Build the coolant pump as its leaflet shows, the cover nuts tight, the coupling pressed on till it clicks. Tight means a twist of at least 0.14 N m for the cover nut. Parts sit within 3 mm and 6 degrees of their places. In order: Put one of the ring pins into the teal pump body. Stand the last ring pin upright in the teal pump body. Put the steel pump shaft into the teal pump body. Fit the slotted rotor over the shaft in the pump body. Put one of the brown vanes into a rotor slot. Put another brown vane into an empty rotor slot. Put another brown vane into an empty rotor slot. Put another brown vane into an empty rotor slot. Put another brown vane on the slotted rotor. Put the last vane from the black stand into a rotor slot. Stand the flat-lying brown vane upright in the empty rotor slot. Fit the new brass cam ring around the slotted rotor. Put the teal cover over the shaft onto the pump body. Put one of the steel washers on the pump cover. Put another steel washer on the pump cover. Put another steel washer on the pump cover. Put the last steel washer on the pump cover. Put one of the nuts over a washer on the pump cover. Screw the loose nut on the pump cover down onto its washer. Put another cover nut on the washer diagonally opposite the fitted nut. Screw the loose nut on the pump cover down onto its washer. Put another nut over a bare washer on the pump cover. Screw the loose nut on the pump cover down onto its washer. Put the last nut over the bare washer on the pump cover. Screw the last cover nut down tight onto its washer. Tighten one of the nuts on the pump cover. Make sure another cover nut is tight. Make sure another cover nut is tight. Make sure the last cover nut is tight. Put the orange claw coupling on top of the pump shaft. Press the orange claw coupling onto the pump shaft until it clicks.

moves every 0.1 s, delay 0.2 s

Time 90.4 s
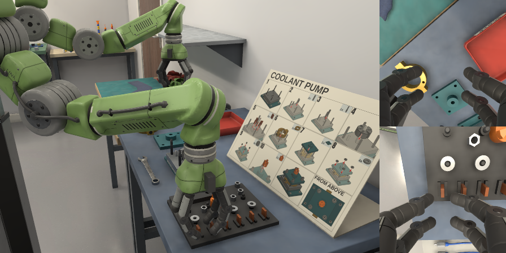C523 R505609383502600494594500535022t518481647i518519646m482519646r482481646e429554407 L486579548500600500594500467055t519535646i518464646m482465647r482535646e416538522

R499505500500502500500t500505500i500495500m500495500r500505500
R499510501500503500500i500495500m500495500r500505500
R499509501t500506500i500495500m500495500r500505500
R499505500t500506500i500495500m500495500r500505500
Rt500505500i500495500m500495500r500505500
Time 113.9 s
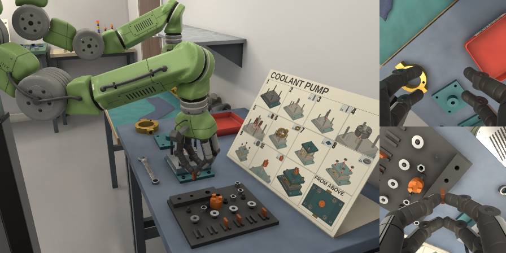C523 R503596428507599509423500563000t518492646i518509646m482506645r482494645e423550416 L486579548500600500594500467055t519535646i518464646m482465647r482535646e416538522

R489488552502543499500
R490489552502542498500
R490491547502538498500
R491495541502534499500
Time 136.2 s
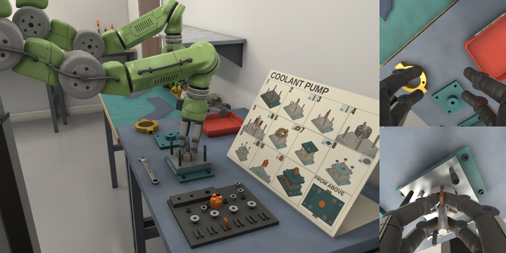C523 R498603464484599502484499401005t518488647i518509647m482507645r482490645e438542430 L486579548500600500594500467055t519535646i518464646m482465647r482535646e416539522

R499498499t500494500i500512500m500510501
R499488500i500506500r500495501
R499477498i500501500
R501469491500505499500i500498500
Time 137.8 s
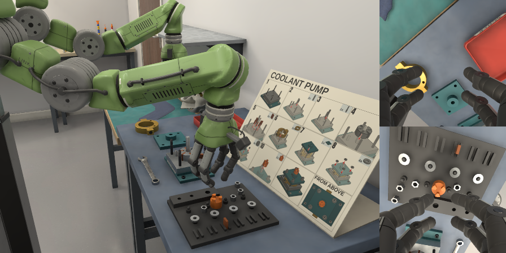C523 R513599407495600508415500448022t518481646i518519647m482519646r482482646e440544410 L486579548500600500594500467055t519535646i518464646m482465647r482535646e416539522

R504524482499513499500
R501516493499507499500
hold
R499499501499500499500
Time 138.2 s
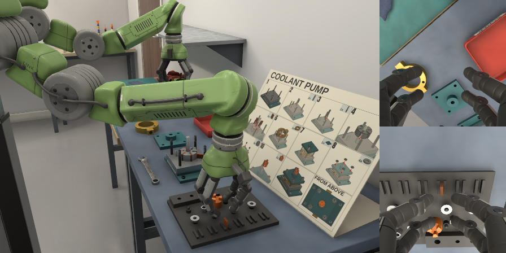C523 R516609397497600508406500466022t518481646i518519647m482519646r482482646e442546407 L486579548500600500594500467055t519535646i518464646m482465647r482535646e416539522

R499499501
R499501500t500503500i500497500m500498500r500501500
R499506500500501500500t500505500i500495500m500496500r500504500
R500510500500502500500
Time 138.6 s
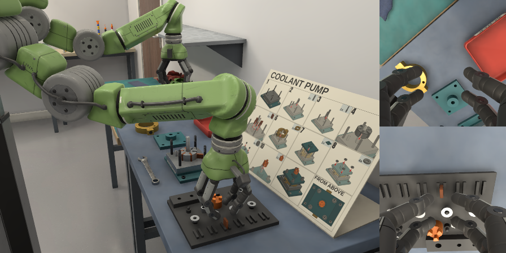C523 R516609397497600507406500466021t518482646i518519647m482519646r482482646e442546407 L486579548500600500594500467055t519535646i518464646m482465647r482535646e416539522

R500508500t500505500i500495500m500496500
R499505500t500505500i500495500m500496500r500504500
Rt500505500i500495500m500496500
Rt500505500i500495500m500496500r500504500
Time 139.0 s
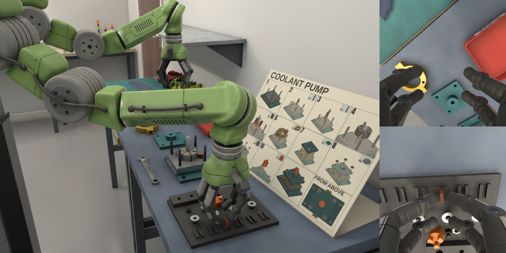C523 R516612397497600507406500467009t518488647i518513647m482514646r482486646e442547407 L486579548500600500594500467055t519535646i518464646m482465647r482535646e416539522

Rt500505500i500495500m500496500r500504500
Rt500501500i500497500m500496500r500504500
Rt500499499i500500499m500496500r500504500
Rt500499499m500496500r500504500
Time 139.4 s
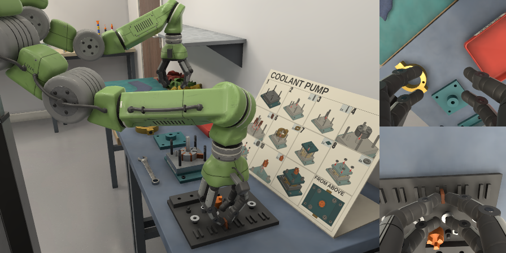C523 R516612397498600507405500467002t518492647i518510648m482510646r482490646e442547407 L486579548500600500594500467055t519535646i518464646m482465647r482535646e416539522

Rm500495500r500504500
Rt500501499i500497499m500499499r500501499
R499497500t500505498i500492497m500494497r500505497
R499494500t500507497i500488495m500491495r500509495
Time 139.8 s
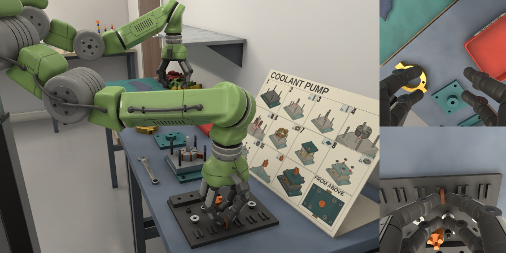C523 R516612397497600507406500467004t518490646i518510646m482507647r482493647e442547407 L486579548500600500594500467055t519535646i518464646m482465647r482535646e416539522

R499490501i500490496
R499489501r500508497
R499492500
hold
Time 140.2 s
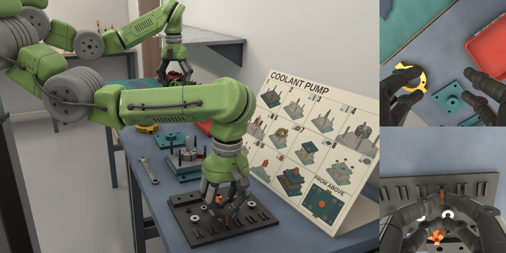C523 R516609398498600507405500467001t518491646i518508646m482506645r482494645e441547407 L486579548500600500594500467055t519535646i518464646m482465647r482535646e416539522

hold
hold
R496492509500490500500
R493486520501478500500
R491485533501469501500
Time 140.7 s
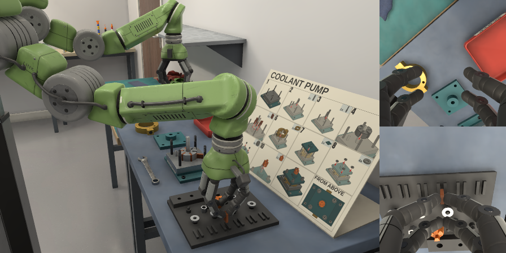C523 R516608397497600507406500466001t518491646i518508646m482506645r482494646e441546408 L486579548500600500594500467055t519535646i518464646m482465647r482535646e416539522

R489487542501463502500
R487488547501459502500
R486488549501457502500
R486488550501457503500
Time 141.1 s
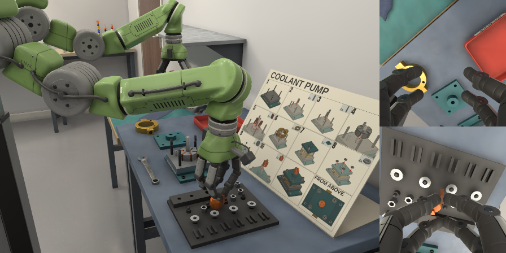C523 R512603412493600506431499427001t518491646i518508646m482506645r482494646e439544413 L486579548500600500594500467055t519535646i518464646m482465647r482535646e416539522

R486489550501457503500
R486489549501457503500
R486488549500457502500
R486488549500458502500
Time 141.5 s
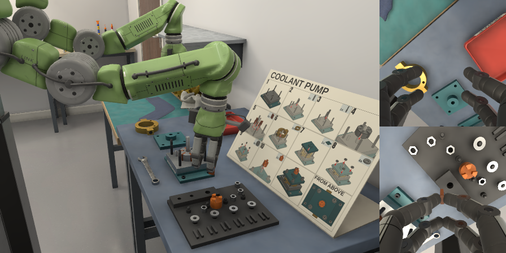C523 R507598432488599500487498401001t518491646i518508646m482506645r482494646e438540421 L486579548500600500594500467055t519535646i518464646m482465647r482535646e416539522

R486489549500458502500
R487489545499462502500
R488491539499466502500
R491497530500472501500
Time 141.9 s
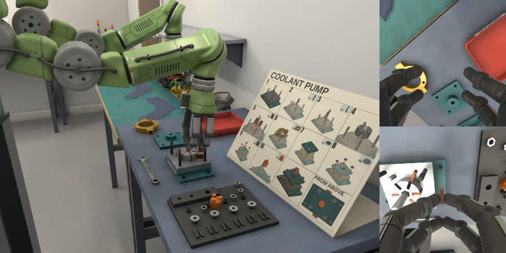C523 R501593453488599491546498411001t518491646i518508646m482506645r482494646e438535430 L486579548500600500594500467055t519535646i518464646m482465647r482535646e416539522

R493505521500478501500
R496516511500488501500
R498522503
R499516499
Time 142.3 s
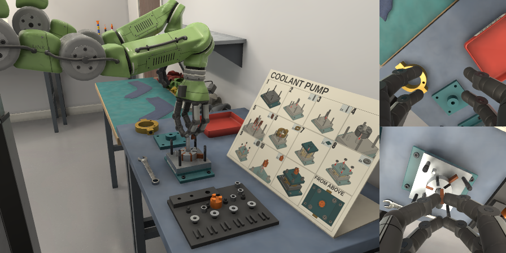C523 R498594465490598485576497435001t518491646i518508646m482506645r482494646e438534435 L486579548500600500594500467055t519535646i518464646m482465647r482535646e416539522

R499506498
R499500499
hold
hold
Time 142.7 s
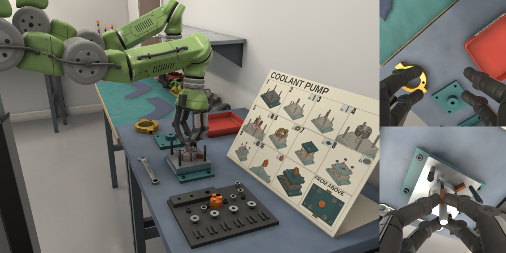C523 R498599465490598485576498435001t518491646i518508646m482506645r482494646e438536435 L486579548500600500594500467055t519535646i518464646m482465647r482535646e416539522

R500501499501499499500
R501503500501498500500
R500504499
R499503499
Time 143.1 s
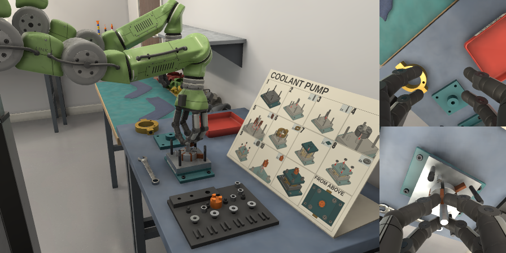C523 R498600465491599486577498436001t518491646i518508646m482506645r482494646e438536435 L486579548500600500594500467055t519535646i518464646m482465647r482535646e416539522

R499503499
R499503499
R499504499
R499505499
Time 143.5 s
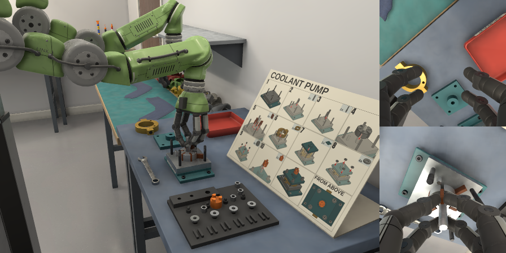C523 R498602465490598486577499436001t518491646i518508646m482506645r482494646e438537435 L486579548500600500594500467055t519535646i518464646m482465647r482535646e416539522

hold
hold
hold
R499500499t500504499i500496499m500496499r500504499
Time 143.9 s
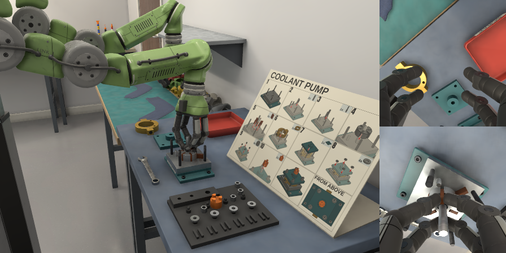C523 R499603465490598486577498436001t518491646i518508646m482506645r482494646e438537435 L486579548500600500594500467055t519535646i518464646m482465647r482535646e416539522

R499501499t500501500i500499500m500499500r500501500
Rt500499500i500501500m500501500r500499500
Rt500498500i500501500m500501500r500498500
Rt500497499i500502499m500502499r500498499
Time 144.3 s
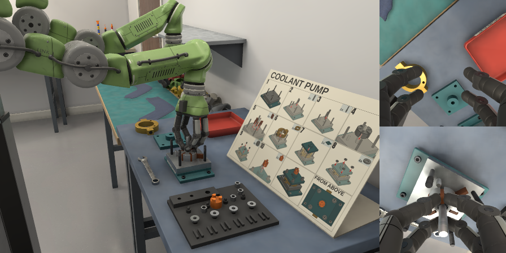C523 R499603465490599486577498436002t518491646i518509646m482507646r482493646e438537435 L486579548500600500594500467055t519535646i518464646m482465647r482535646e416539522

Rt500497500i500503500m500503500r500497500
Rt500493500i500507500m500508500r500493500
R499497499t500493501r500493501
R498486499t500493501i500506501m500506501
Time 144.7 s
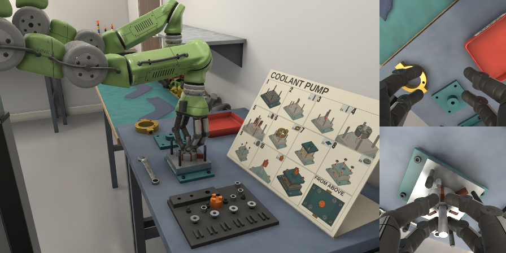C523 R499604465490599486577498436009t518487646i518512646m482510646r482490646e438537435 L486579548500600500594500467055t519535646i518464646m482465647r482535646e416539522

R499475500500501500500t500499501i500502501
R499475500501508499500t500501500r500498500
R499481499501517499500t500502500m500501500
R500488498501528500500r500499500
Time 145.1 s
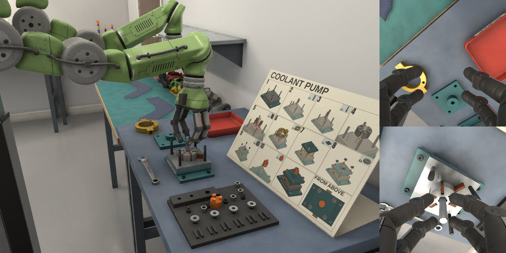C523 R498596465490599487574498433019t518482647i518517647m482516647r482484646e437535434 L486579548500600500594500467055t519535646i518464646m482465647r482535646e416539522

R502490498501536500500
R502492498500542499500
R503492497500545498500
R503493497500546498500
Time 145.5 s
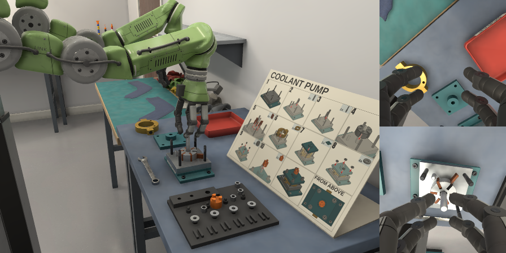C523 R499592465487599494535499406017t518483647i518516647m482516647r482484646e439535433 L486579548500600500594500467055t519535646i518464646m482465647r482535646e416539522

R504494497501546498500
R506496497500546498500
R507497497500546499500
R507498497499546499500
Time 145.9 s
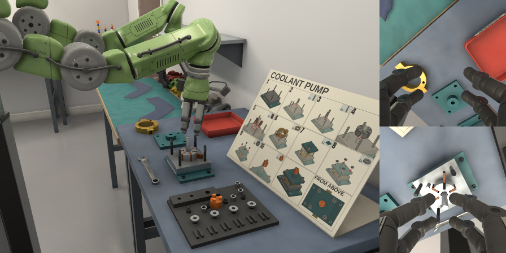C523 R501589464488599503469499405017t518483647i518516647m482516647r482484646e439539431 L486579548500600500594500467055t519535646i518464646m482465647r482535646e416539522

R507499497499546498500
R507500497499545498500
R506501497499545499500
R506502497498546499500
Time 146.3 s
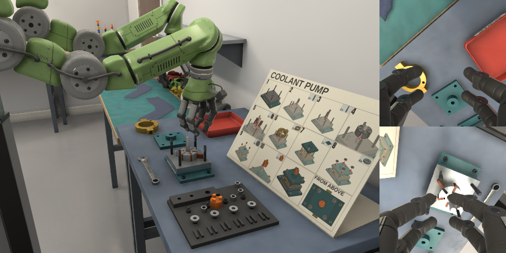C523 R505589463494600508417499444017t518483647i518516647m482516647r482484646e439543429 L486579548500600500594500467055t519535646i518464646m482465647r482535646e416539522

R506502497498547499500
R506503498498546500500
R505504498498546500500
R505505499498546500500
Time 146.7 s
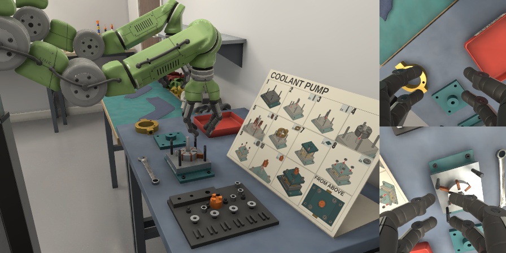C523 R508590462500600507400499507017t518483647i518516647m482516647r482484646e439547429 L486579548500600500594500467055t519535646i518464646m482465647r482535646e416539522

R504506498499546500500
R504506498499546501500
R502507499499546501500
R502507499499546501500
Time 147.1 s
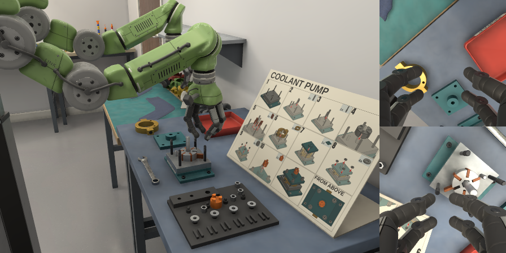C523 R510593462502600504426499567017t518483647i518516647m482516647r482484646e440549430 L486579548500600500594500467055t519535646i518464646m482465647r482535646e416539522

R501507499499545502500
R501506499499542502500
R500506499499538501500
R499505499500532501500
